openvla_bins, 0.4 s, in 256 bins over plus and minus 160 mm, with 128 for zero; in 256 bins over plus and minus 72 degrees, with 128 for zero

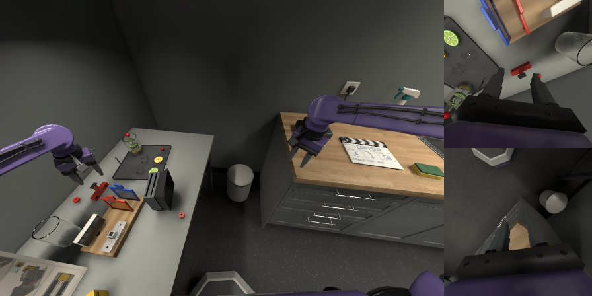R 283 44 555, 1 71 71, -68 -52 53, 37. L -528 114 593, -12 69 71, -71 44 -55, 56. Base. Camera 1536, 0 -70 -71

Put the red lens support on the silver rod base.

128 128 128 128 128 128 102 92 148 165 136 89 93 153 128 128 128
